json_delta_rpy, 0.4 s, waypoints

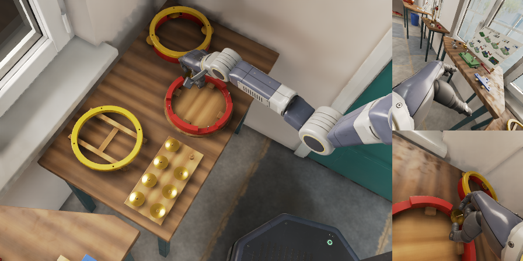R 546 -476 20, 2 -1 -100, 78 -62 2, 22, tips 16 21 107, 17 72 108, 6 45 64, -10 42 58, -22 42 52. L 385 233 314, 78 -38 -50, -46 -89 -5, 96, tips 15 12 123, 21 -106 124, 4 -106 125, -13 -107 122, -28 -104 102. Base. Camera 425 204 1122, 5 -42 -91, -96 -26 7

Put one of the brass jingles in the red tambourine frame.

{"right": {"position": {"x": -0.2, "y": 0.1, "z": -0.3}, "grip": 0.24, "thumb": {"thumb_x": 0.0, "thumb_y": -0.9, "thumb_z": 0.0}, "index": {"index_x": -0.1, "index_y": 1.1, "index_z": 0.1}, "middle": {"middle_x": 0.0, "middle_y": 0.1, "middle_z": 0.0}, "ring": {"ring_x": -0.4, "ring_y": -0.6, "ring_z": 0.7}, "little": {"little_x": 0.3, "little_y": 0.0, "little_z": -0.1}}, "left": {"position": {"x": 0.2, "y": 0.0, "z": -0.2}}, "base": {"forward": -0.1, "left": 0.0, "turn_left": 0.0}}
